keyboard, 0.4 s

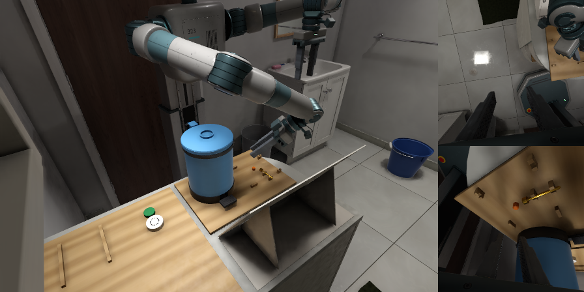R 113 548 765, -71 70 10, -13 1 -99, 30. L 330 308 951, 0 100 -1, -84 -1 -54, 60. Base. Camera 655, -3 56 83, 100 5 0

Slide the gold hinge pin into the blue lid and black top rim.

R> f7
